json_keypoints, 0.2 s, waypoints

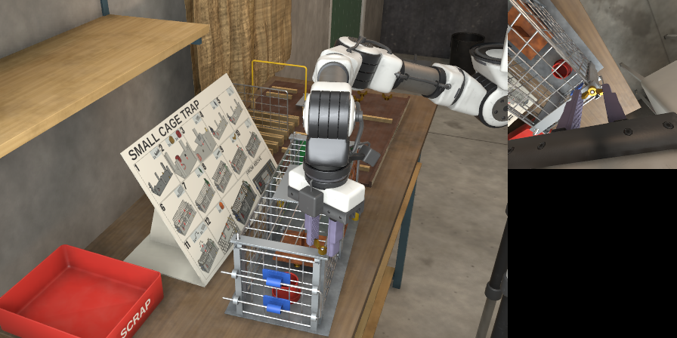R 450 564 181, 0 0 -100, -94 35 0, 31. Base. Camera 258 1240 732, 36 -78 -51, -91 -40 -2
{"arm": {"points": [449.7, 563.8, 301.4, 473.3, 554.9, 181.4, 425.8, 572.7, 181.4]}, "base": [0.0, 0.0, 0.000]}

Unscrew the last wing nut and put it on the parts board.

{"arm": {"points": [449.7, 563.7, 301.5, 459.6, 564.7, 181.5, 439.7, 562.5, 181.5]}}
